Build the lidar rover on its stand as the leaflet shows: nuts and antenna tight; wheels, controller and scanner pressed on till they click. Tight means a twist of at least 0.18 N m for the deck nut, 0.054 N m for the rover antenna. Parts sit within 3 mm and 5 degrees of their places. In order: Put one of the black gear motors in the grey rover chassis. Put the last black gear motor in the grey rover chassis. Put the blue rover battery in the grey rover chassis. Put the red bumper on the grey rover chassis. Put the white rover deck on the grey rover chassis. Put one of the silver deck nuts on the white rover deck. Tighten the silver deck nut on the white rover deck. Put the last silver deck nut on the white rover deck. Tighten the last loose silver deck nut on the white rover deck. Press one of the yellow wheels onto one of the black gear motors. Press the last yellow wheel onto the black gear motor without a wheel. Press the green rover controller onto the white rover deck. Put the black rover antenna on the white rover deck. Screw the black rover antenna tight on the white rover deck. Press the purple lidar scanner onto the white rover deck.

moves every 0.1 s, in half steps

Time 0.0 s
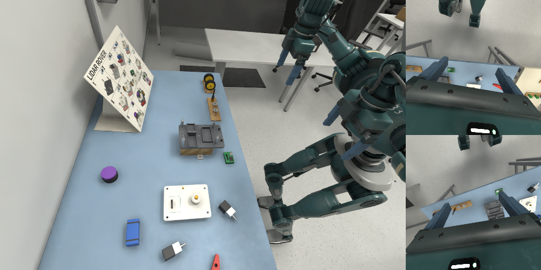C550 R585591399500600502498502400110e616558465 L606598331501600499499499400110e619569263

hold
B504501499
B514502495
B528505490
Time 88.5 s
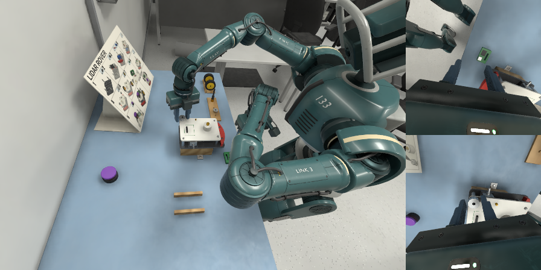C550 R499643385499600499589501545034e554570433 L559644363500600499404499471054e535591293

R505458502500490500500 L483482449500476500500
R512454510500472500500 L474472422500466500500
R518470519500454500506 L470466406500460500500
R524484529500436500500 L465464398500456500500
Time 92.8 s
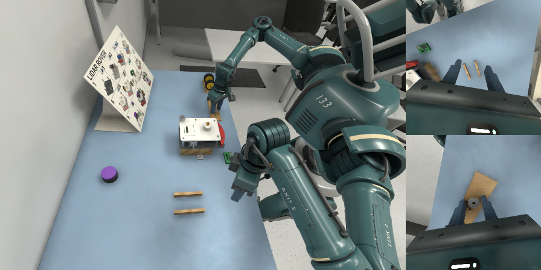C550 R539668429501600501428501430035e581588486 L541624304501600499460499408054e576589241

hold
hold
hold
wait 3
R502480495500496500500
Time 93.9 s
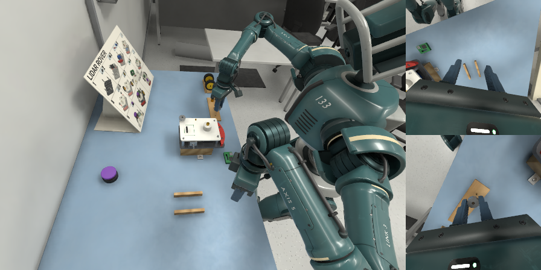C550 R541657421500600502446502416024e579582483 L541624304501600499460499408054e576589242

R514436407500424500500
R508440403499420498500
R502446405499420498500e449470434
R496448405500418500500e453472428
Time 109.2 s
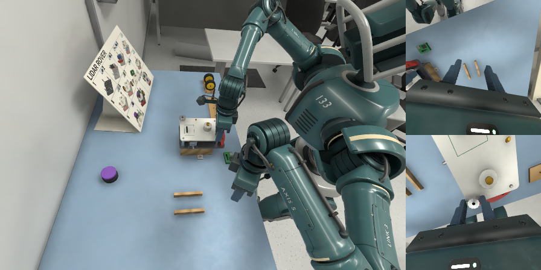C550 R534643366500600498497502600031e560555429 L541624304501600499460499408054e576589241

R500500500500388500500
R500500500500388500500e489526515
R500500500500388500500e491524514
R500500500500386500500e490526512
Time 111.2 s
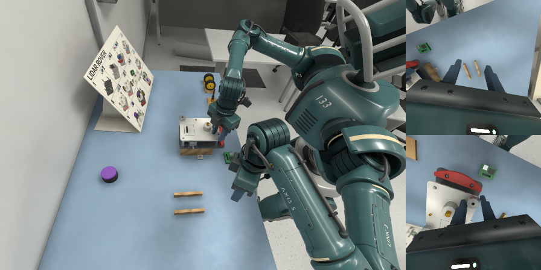C550 R534643366499600501563502423031e553578439 L541624304501600499460499408054e576589242

R500498500500500500469
R500500500
hold
hold
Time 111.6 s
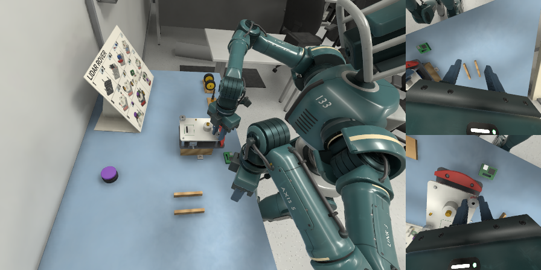C550 R534643366499600501563502423024e553578439 L541624304501600499460499408054e576589242

R500500500500508500500
R500500500500546500500
R500500500500588500500
R500500500500610500500
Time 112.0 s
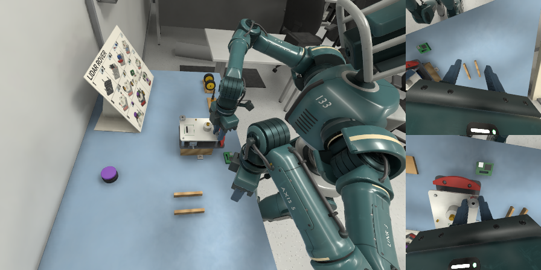C550 R534643366499600501535502406024e553577438 L541624304501600499460499408054e576589242

R500500500500614500500e504480494
R502500499500612500500e504478494
R502500499500614500500e504478494
R502500499500614500500e506480493
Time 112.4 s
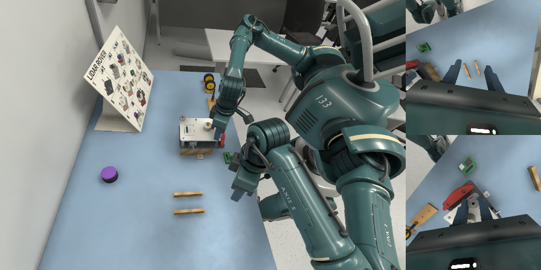C550 R534643367500600502455502411024e554572438 L541624304501600499460499408054e576589242

R502500499500614500500e506480493
R501500497500614500500e505478492
R501500497500614500500e507476491
R501500497500614500500e507476491
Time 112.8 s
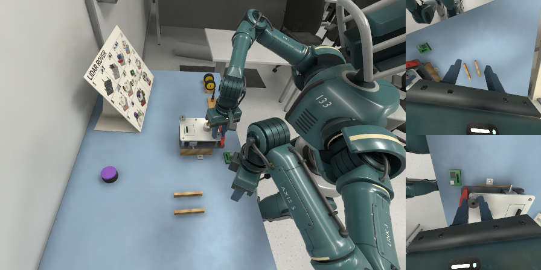C550 R534643367502600501403502474024e555568436 L541624305501600499460499408054e576589242

R501500497500612500500e507476491
R501500497500614500500e508474488
R501500497500614500500e510474488
R499500498500614500500e511474485
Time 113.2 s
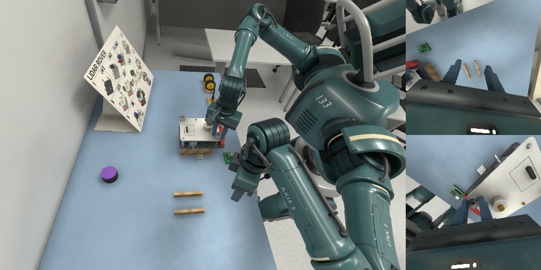C550 R535643367502600500416502554024e557563434 L541624304501600499460499408054e576589242

R499500496500614500500e511472483
R499500496500614500500e513472482
R499500496500614500500e514470480
R499500496500612500500
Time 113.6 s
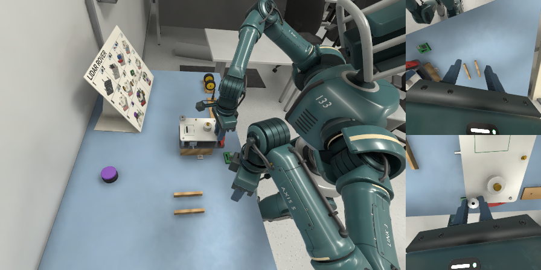C550 R535643367501600498483502599024e560557430 L541624305501600499460499408054e576589242

R497500497500614500500
R497500499501614502500
R497500499501614502500
R497500499500614500500
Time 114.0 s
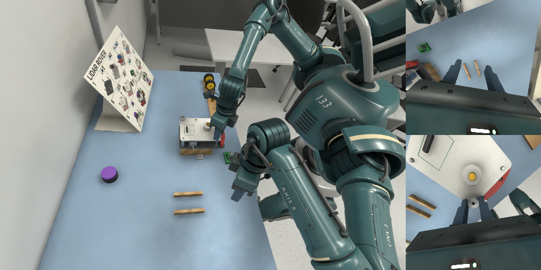C550 R535643366499600498562502579024e563550425 L541624304501600499460499408054e576589242

R497498499500614500500
R497498499500614500500
R500500500500614500500
R500498500502612499500
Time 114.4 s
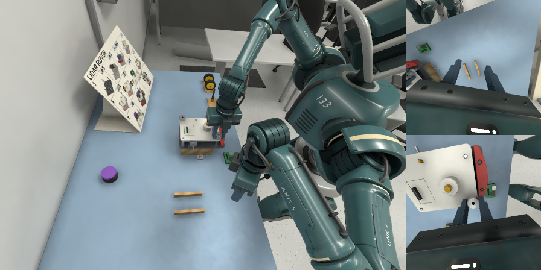C550 R535643366498600499600502507024e568545418 L541624304501600499460499408054e576589242

R500498500502608499515
R500498500500568500507
hold
hold
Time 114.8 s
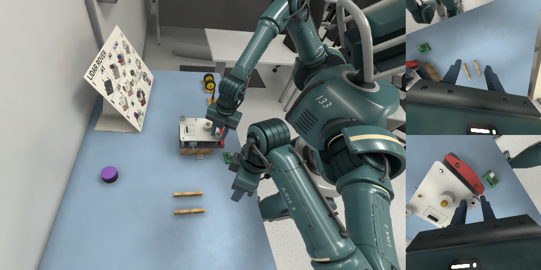C550 R534643366498600500590502457031e572541413 L541624304501600499460499408054e576589242

hold
hold
R500500500500454500500
R500500500500408500500
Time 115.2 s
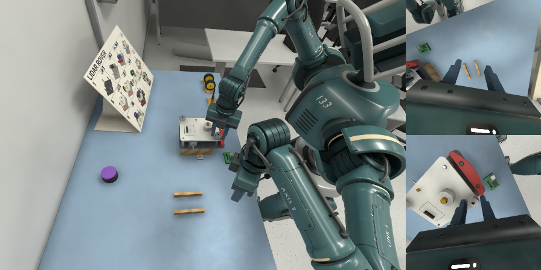C550 R535643366498600500598502479031e571542414 L541624304501600499460499408054e576589242

R500502500500388500500
R500500500500386500500
R500500500500384500500
R500500500500388500500
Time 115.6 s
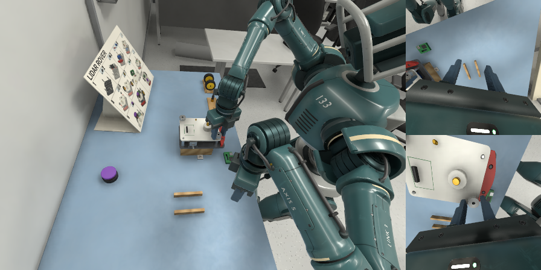C550 R534643366499600499582502558031e565548422 L541624304501600499460499408054e576589241

R500502500501386502500
R500500500501384502500
R500500500500386500500e485526523
R498500501500386500500
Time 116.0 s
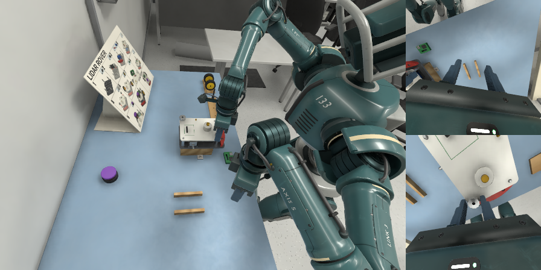C550 R534643366500600498511502599031e561554428 L541624304501600499460499408054e576589241

R498500501500386500500
R500500500500386500500
R502500499500386500500
R502500499500386500500
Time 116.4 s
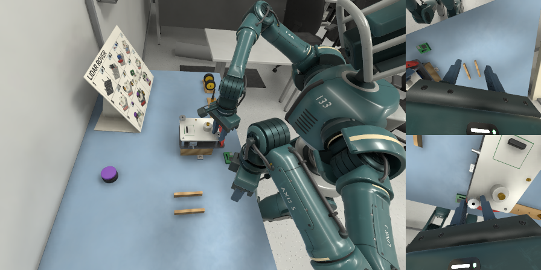C550 R534643366501600499434502575031e558561433 L541624304501600499460499408054e576589242

R500500500500388500500e489524511
R498500501500388500500e491522510
R500500500500384500500e491524510
R502502499500384500500e493526509
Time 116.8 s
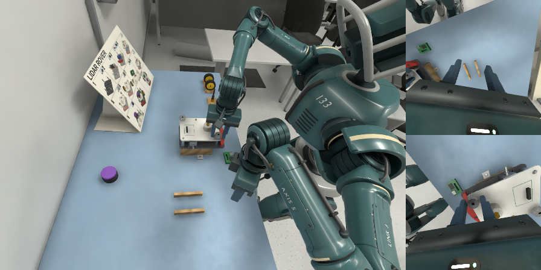C550 R534643366502600500400502501031e556566435 L541624304501600499460499408054e576589241

R502500499500386500500e492524507
R500500500500386500500e492524507
R500500500500388500500e494522507
R500502500500386500500e496522506
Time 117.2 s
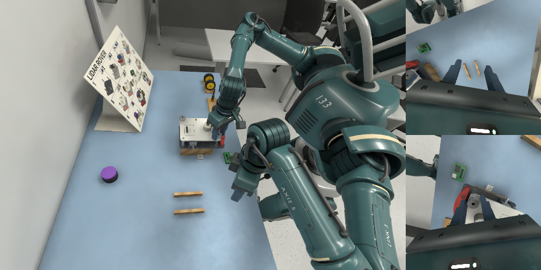C550 R534643366501600501432502427031e554571437 L541624304501600499460499408054e576589241

R500500500500386500500e496520506
R498500501500386500500e495518504
R500500500500384500500
R500500500500384500500
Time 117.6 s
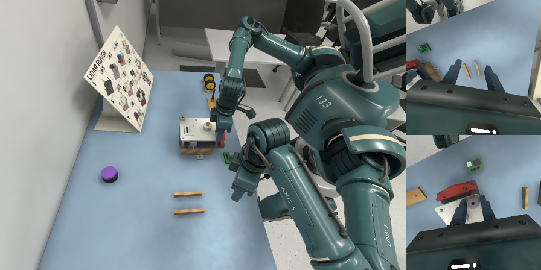C550 R534643366500600501509501400031e553575438 L541624304501600499460499408054e576589242

R501500502502386499500
R500500500500394500500
R500500500500434500500
R500500500500474500500
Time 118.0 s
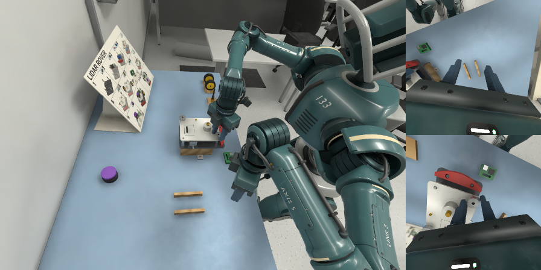C550 R534643366499600501564502424031e553579439 L541624304501600499460499408054e576589242

hold
R500500500500500500469
hold
hold
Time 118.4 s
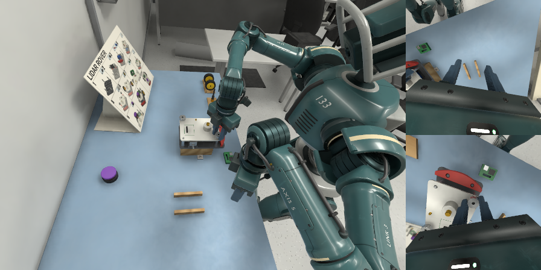C550 R534643366499600501565501424025e553579439 L541624304501600499460499408054e576589242

hold
R500500500500508500500
R500500500500546500500
R500500500500588500500e503480497
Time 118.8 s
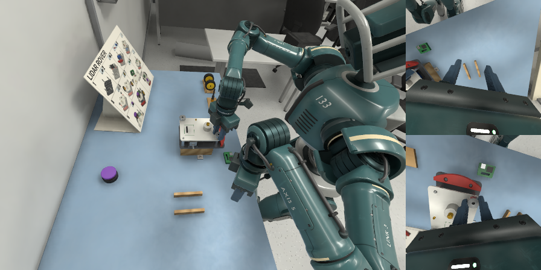C550 R534643366499600501547501412024e553579439 L541624304501600499460499408054e576589242

R500500500500610500500
R502500499500614500500
R502500499500612500500
R502500499500614500500
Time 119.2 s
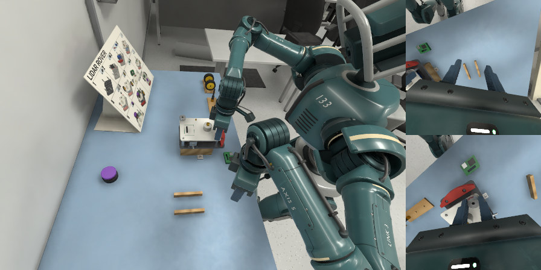C550 R534643366500600501467502406024e553575438 L541624304501600499460499408054e576589241

R502500499500616500500e505476492
R501500497500616500500e507474491
R501500497500614500500e507476491
R501500497500614500500e507478491
